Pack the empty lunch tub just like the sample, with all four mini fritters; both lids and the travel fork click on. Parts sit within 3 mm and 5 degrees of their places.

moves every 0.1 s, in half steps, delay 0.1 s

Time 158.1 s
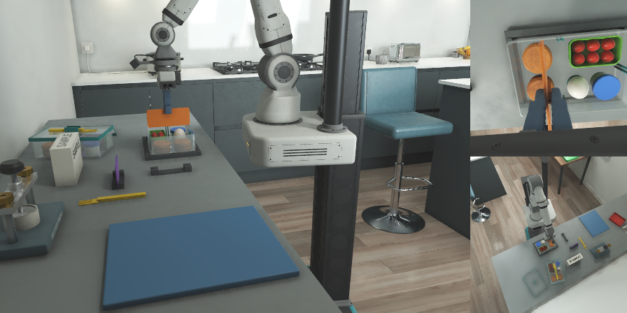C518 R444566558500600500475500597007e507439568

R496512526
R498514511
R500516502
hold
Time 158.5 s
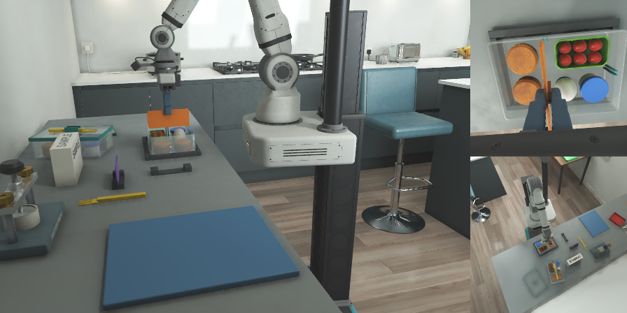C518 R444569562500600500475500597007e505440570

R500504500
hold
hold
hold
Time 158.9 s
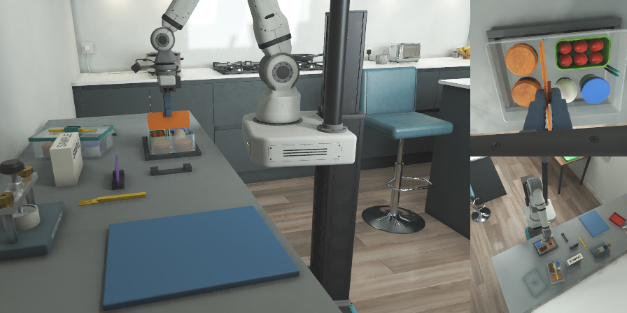C518 R444570562500600500475500597007e504440569

hold
R500500500
R500502502
R500504502502500500500
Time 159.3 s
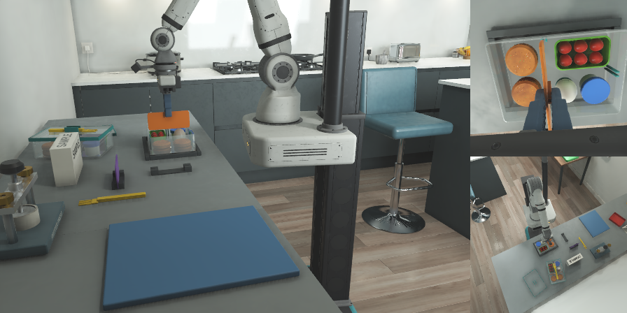C518 R444570562500600500475500597007e504440569

R500506502
R500506502
R500506502
R500506500
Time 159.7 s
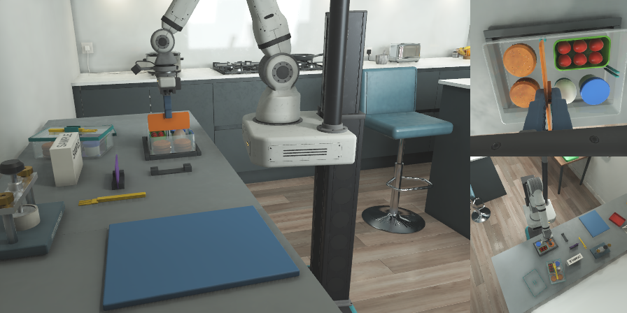C518 R444571563500600501475499597007e503440569

R500506500
R500506500
R500504500
R500504500
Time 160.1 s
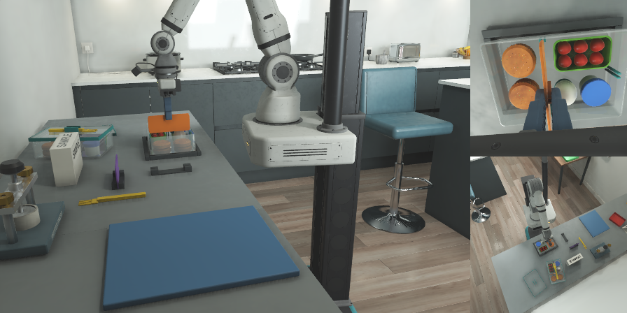C518 R444572563500600501475499597007e501441569

R500504500
R502504501
R502504501
hold
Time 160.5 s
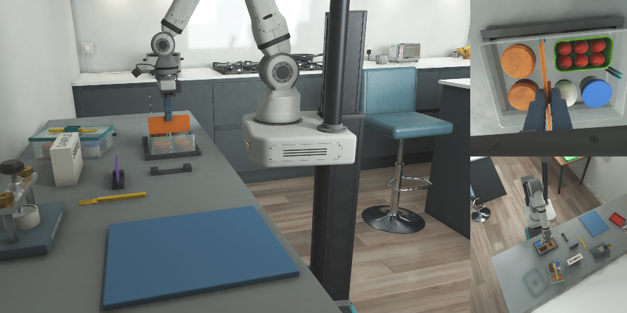C518 R444573563500600501475499597007e501441569

R500500500
hold
hold
hold
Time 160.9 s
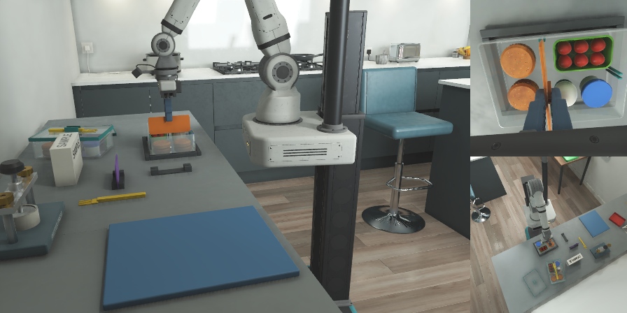C518 R444573563500600501475499597007e500441569

R500502498
hold
R500502498
R500502500
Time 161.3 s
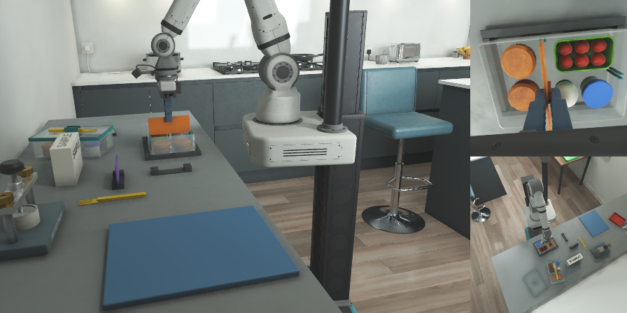C518 R444574563500600501475499597007e500441569

R500504500
hold
R500502500
R500502500
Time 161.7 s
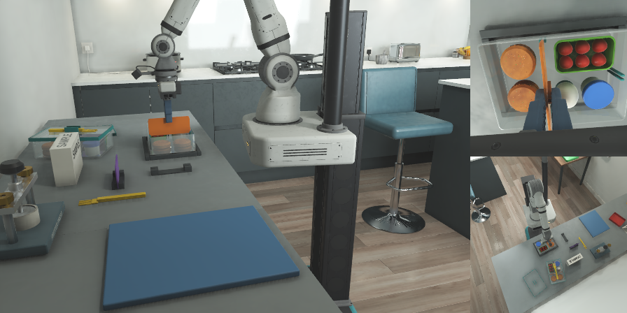C518 R444574563500600501475499597007e499441569

R500504500
R500504500
R500504500
hold
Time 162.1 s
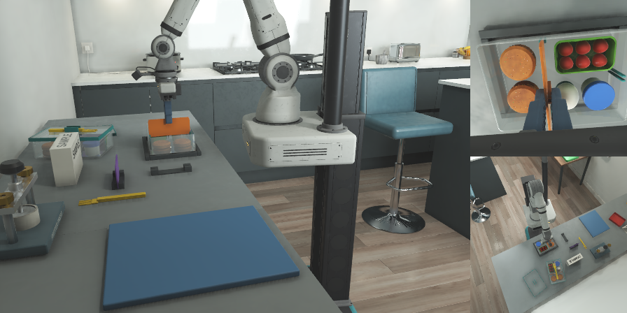C518 R444575563500600501475499597007e499442569

R500502500
R500502500
R500504500
hold
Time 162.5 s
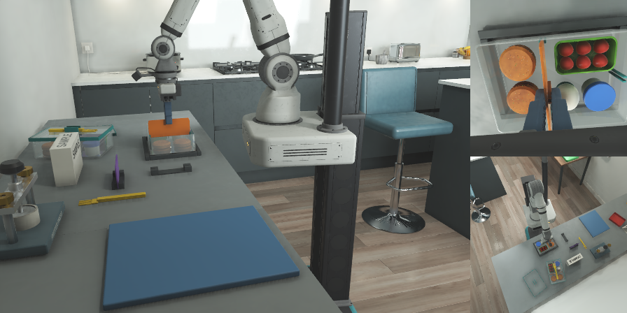C518 R444576563500600501475499597007e498442569

R502502500
R502502500
hold
hold
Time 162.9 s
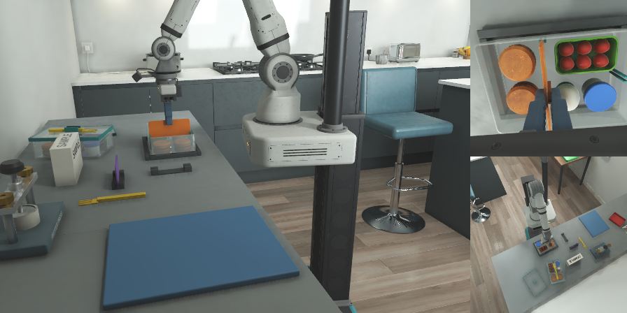C518 R444577563500600501475499597007e498442569

hold
R500502500
R500504500
R500506500
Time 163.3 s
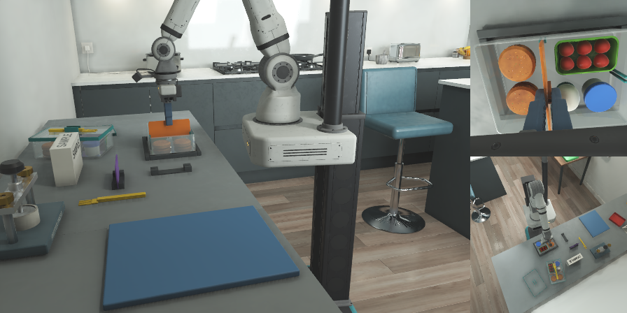C518 R444577563500600501474499597007e497442569

R500508500
R500510500
R500512500
R500512500
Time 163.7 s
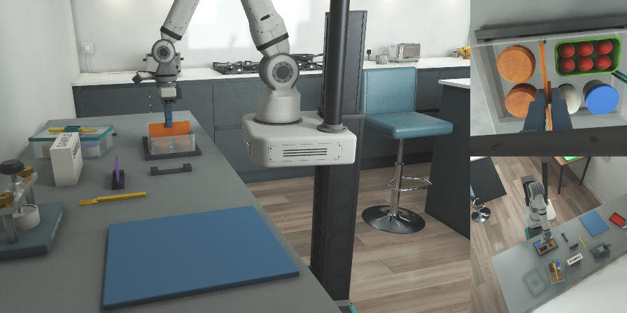C518 R444579563500600501475499597007e496443568

R500512500
R500510500
R500510500
R500512500
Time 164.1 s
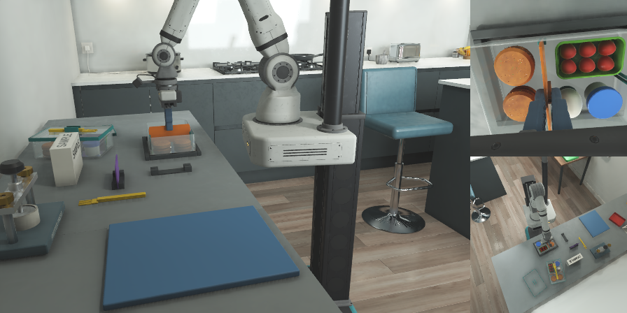C518 R444581563500600501475499597007e493444568

R500512500
R500510500
R500510500
R500510500
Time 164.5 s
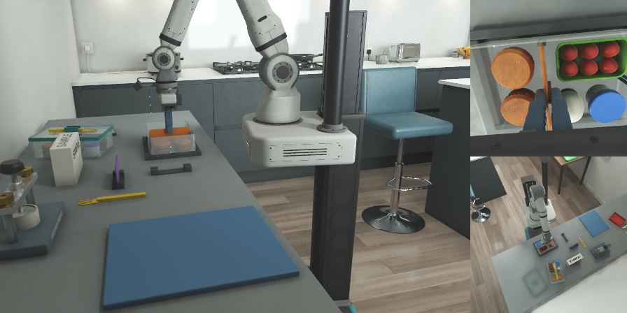C518 R444584563500600501475499597007e491445568

R500508500
R500506500
hold
hold
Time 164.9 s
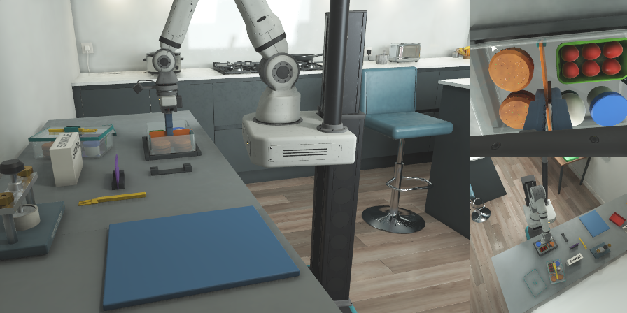C518 R444585563500600501475499597007e489446568

hold
hold
R500500500
R500502500
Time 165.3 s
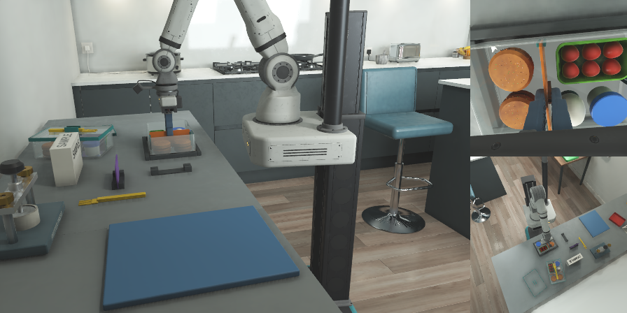C518 R444585563500600501475499597007e489446568

R500504500
R500504500
hold
R500504500
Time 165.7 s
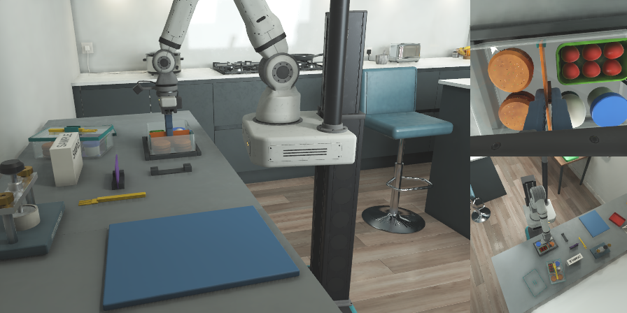C518 R444586563500600501475499597007e489446567

R500506500
hold
R500508500
R500500500
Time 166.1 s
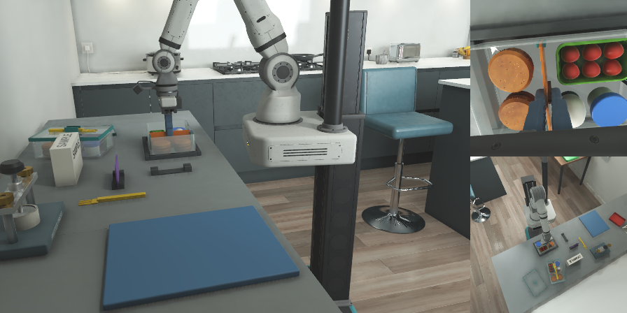C518 R444586563500600501475499597007e489446567

hold
hold
hold
hold
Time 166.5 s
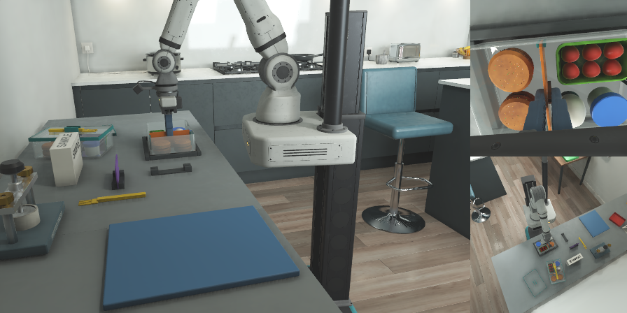C518 R444586563500600501475499597007e489446568

hold
hold
R500502500
R500504500
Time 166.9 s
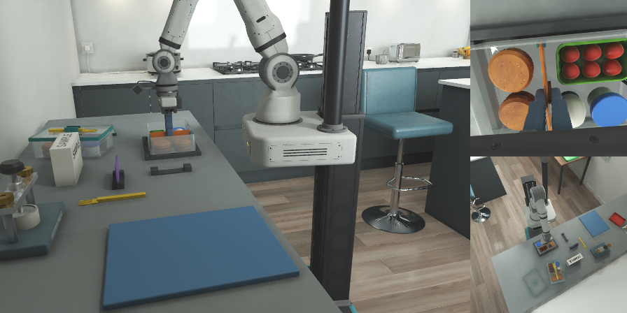C518 R444586563500600501475499597007e489446568

R500506500
R500508500
R500510502
R500512502
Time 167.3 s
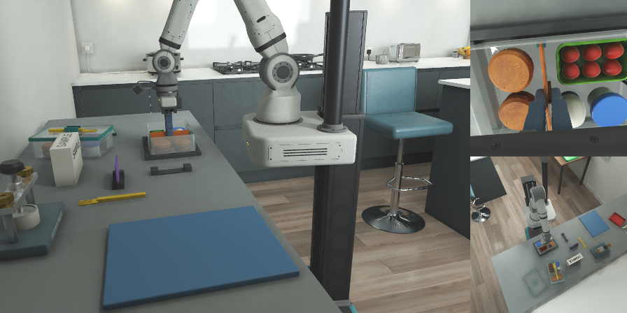C518 R444586563500600501475499597007e488446567

hold
R500514500
R500516500
R500500500
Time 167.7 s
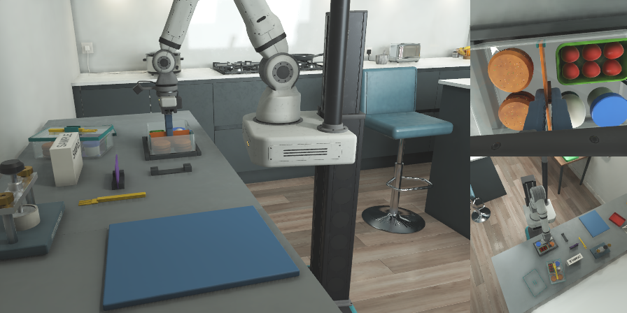C518 R444586563500600501475499597007e488446568

hold
hold
hold
hold
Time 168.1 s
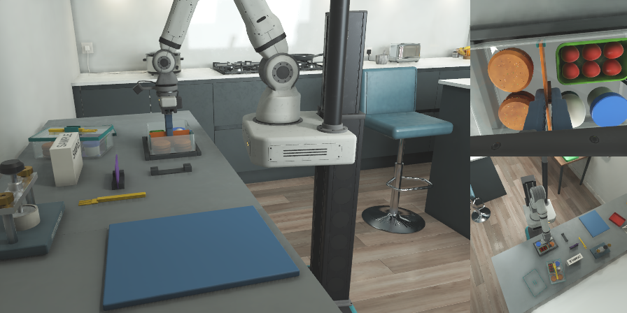C518 R444586563500600501475499597007e489446568

hold
R500500500500500500509
hold
hold
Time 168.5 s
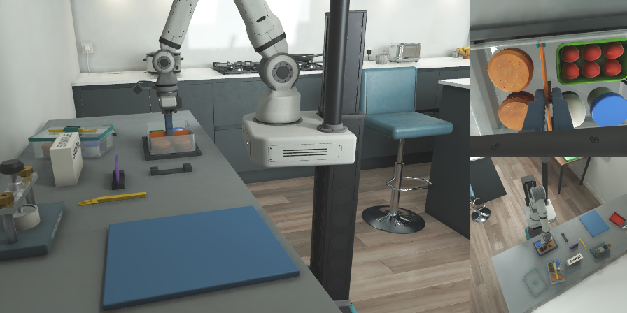C518 R444586563500600501475499597013e489446568

hold
hold
hold
R500490500
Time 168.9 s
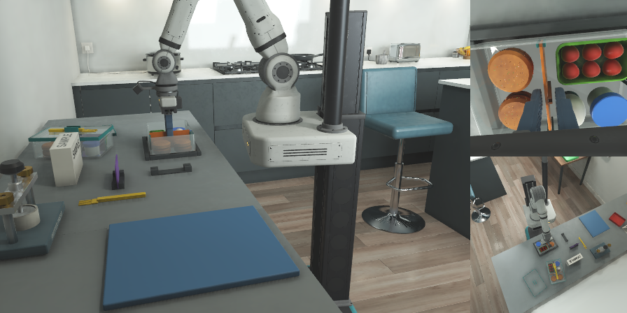C518 R444586563500600501475499597016e489446568

R502480500
R500468498
R499462496500502500504
R497452488
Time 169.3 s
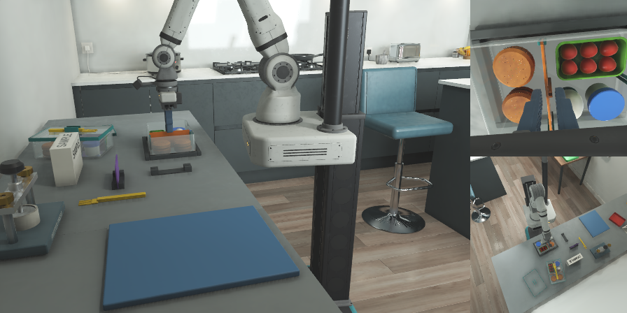C518 R444581562500600501475499597016e492444568

R495444479500498500506
R492450465500490500500
R488464456500482500500
R483480446500472500500
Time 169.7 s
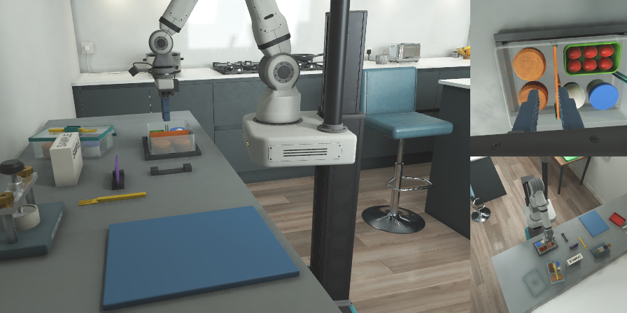C518 R442571557500600501471499596023e501441568

R482490441500466500505
R482496439500464500500
R479496437498464499500
R481496437498464499500
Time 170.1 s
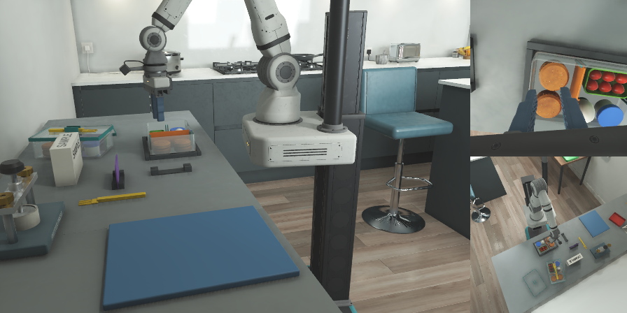C518 R439569545500600502449498586028e500442563

R481494437500464500505
R483496436500464500500
R481496437498464500500
R481496437498464500500
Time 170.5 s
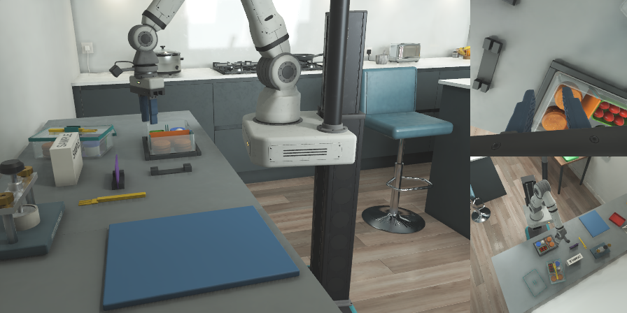C518 R435568531500600501429499570033e496444558

R481494437500464500505
R481496437500464500500
R481498437498464499500
R481498437498464499500
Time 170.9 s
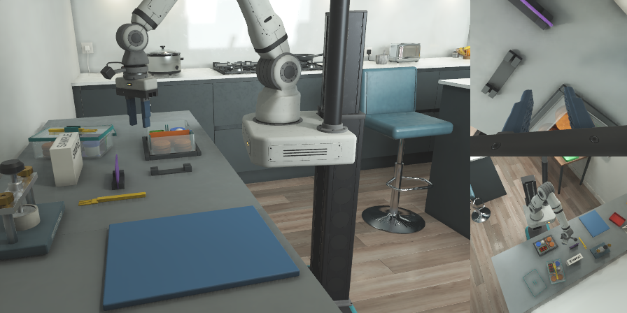C518 R431567518500600501413499549038e493446552

R482496439500464500504
R482496441500466500500
R485496444500470500500
R487496454498474500500
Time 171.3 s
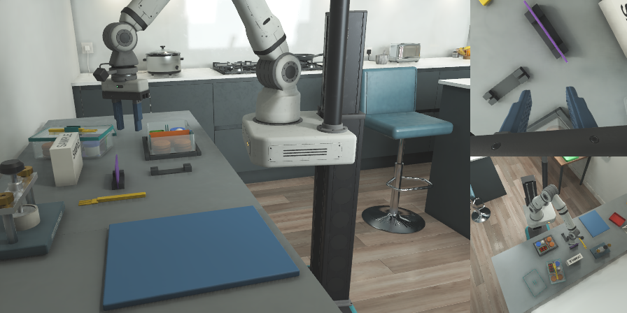C518 R427566506500600501403500526042e489450546

R491496461498478500500
R491498471498484500500
R493498479500488500503
hold
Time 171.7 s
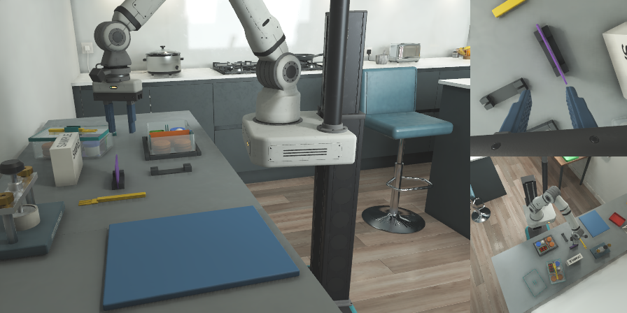C518 R425566498500600500401500512042e487452542

R499498496
R500500500
hold
hold
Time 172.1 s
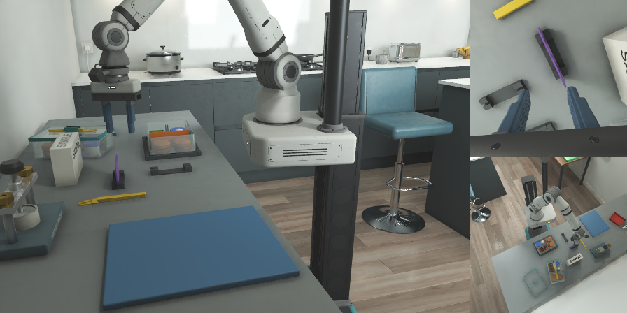C518 R424566497500600501401500510045e486453541

hold
hold
hold
R500506498500494500497
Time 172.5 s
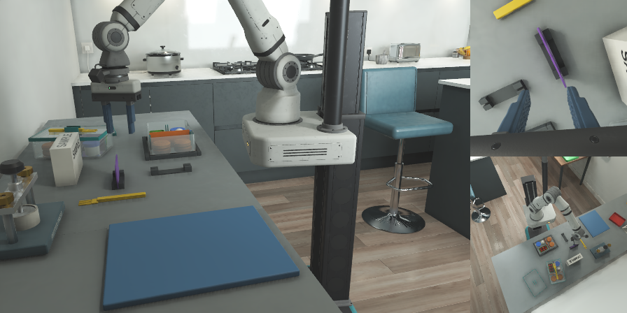C518 R424566497500600501401500510045e486453541

R499512494500490500493
R495520487500484500500
R494526483500480500493
R492532481500474500500
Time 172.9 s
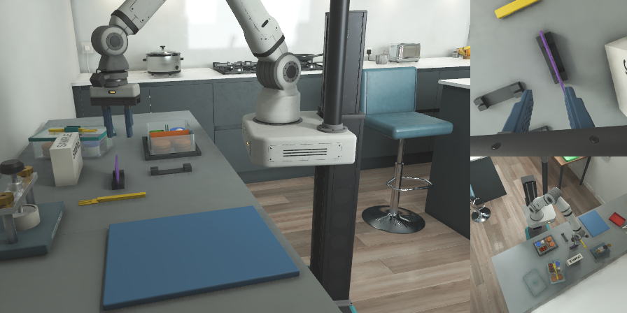C518 R424569495500600501400500501034e485454539

R490534482500472500495
R492534483500474500500
R494530485498478500500
R495522487498482500500
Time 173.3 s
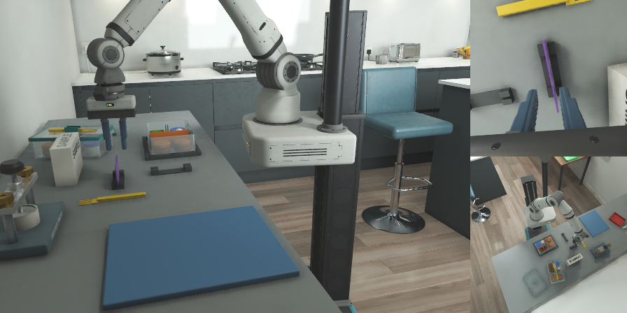C518 R422576492500600501401501483026e481458535

R494516491500486500500
R497510495
R500504498500498500497
hold
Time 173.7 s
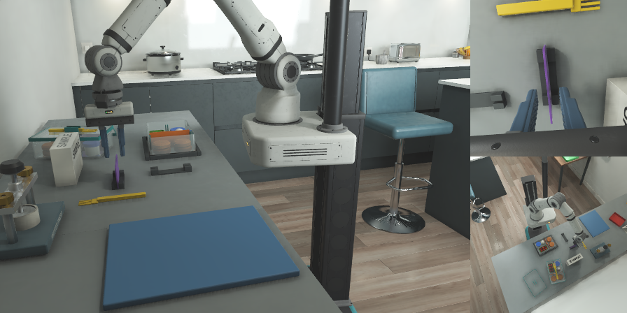C518 R421579490500600501403501475026e479461533

hold
hold
hold
hold
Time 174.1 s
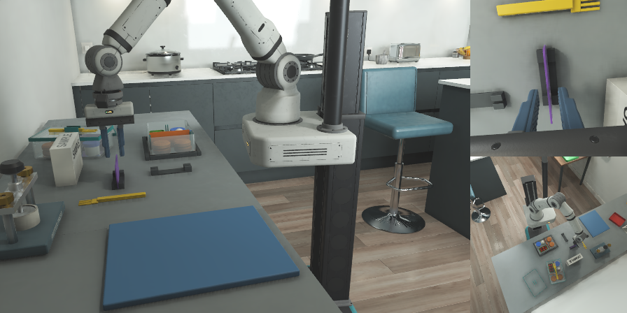C518 R421579490500600500403500475023e479461533

R500504500
R500508500
R502516500
R502520501
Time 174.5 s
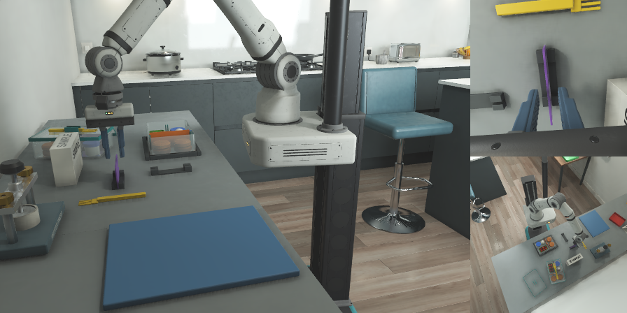C518 R421580490500600500403500475023e478461533

R502522501
R500522500
R500518500
R500512500
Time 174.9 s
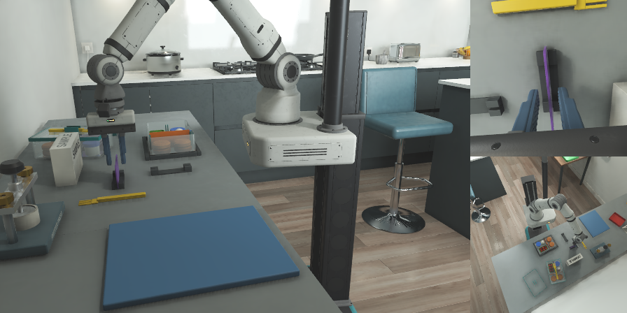C518 R421585490500600501403501475023e477463532

hold
hold
R500500500
hold
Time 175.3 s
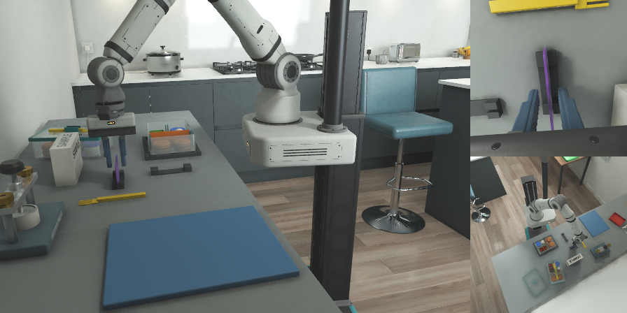C518 R421586490500600500403500475023e476464531

R500500500500500500493
hold
hold
hold
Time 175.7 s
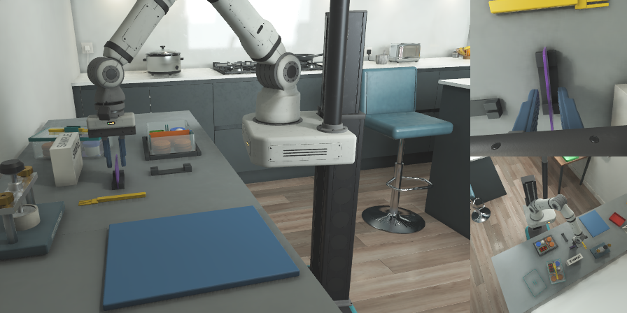C518 R421586490500600500403500475018e476464531

R500500500500500500494
hold
R500500500500500500497
hold
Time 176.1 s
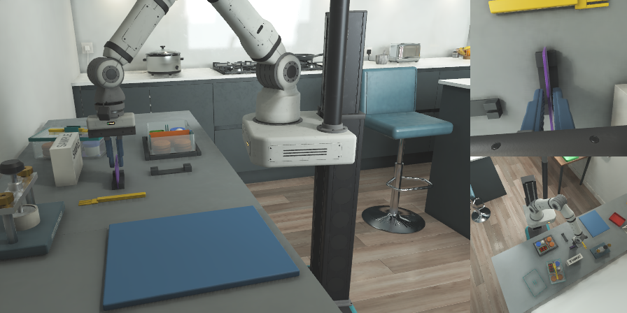C518 R421586490500600500403500475006e476464531

R500498500500500500497
hold
hold
hold
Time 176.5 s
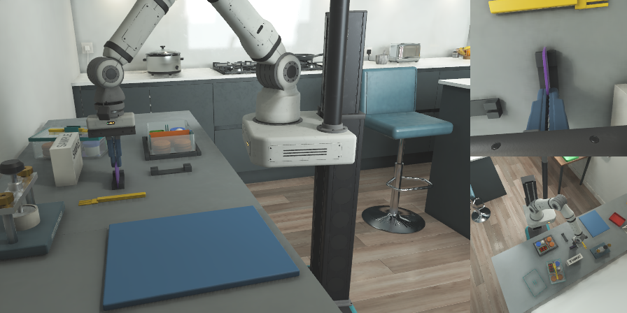C518 R421586490500600500403500475002e476464531

hold
R502496500500500500504
R502492500
R500488500
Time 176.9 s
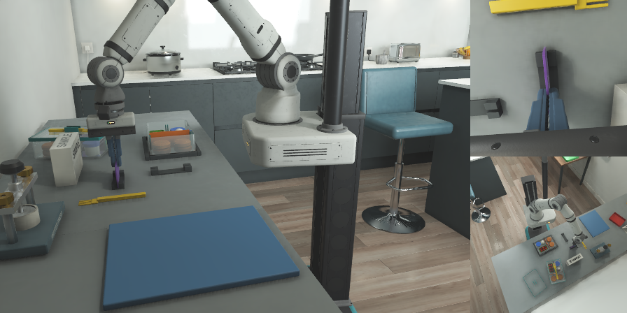C518 R421585490500600500403500475002e476464531

R500488500
R500488500
R500488500
R500488500
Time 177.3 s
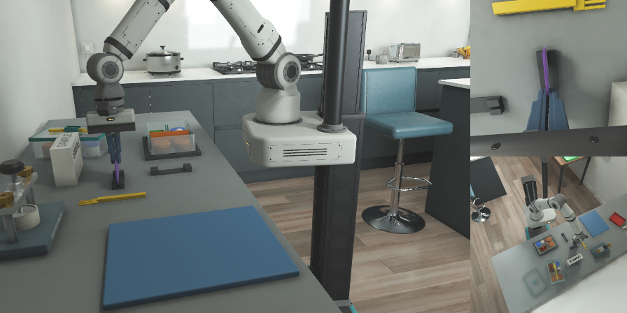C518 R421583490500600500403500475002e477463532

R500488500
R500492500
R500494500
hold
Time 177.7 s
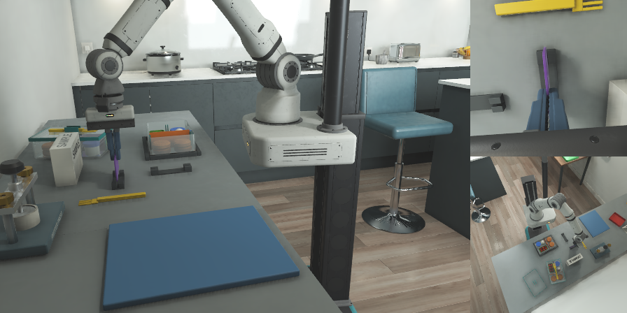C518 R421581490500600500403500475002e478462533

hold
hold
R500486502
R502470501
